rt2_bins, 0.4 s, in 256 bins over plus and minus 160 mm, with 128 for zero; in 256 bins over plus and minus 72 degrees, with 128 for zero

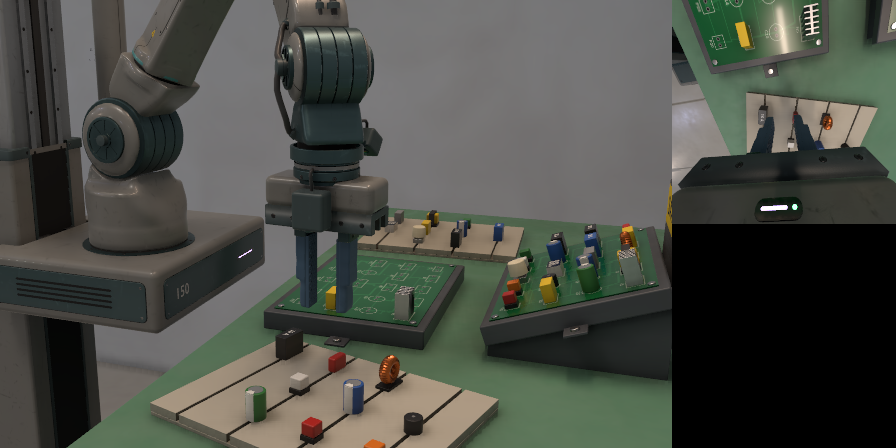R 460 -274 80, 0 1 -100, 100 -8 0, 28. Camera 699 -937 327, -32 92 -24, 94 33 1

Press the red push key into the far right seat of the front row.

0 149 56 127 128 128 116 191
